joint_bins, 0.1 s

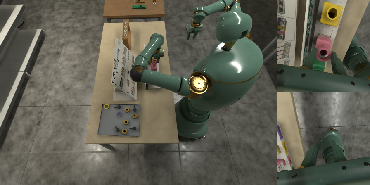R joints 104 58 -87 131 -121 115 -109, 371 -223 201, 0 0 -100, -58 -81 0, 40. L joints 104 35 -95 111 127 -106 64, 444 124 168, 0 1 -100, -71 -70 -1, 39. Torso joints 307. Base. Camera 6 709 1071, 34 -31 -89, -72 -70 -3

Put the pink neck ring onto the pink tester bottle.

128 128 128 128 128 128 128 93 127 128 128 128 127 129 128 80 128 128 128 128
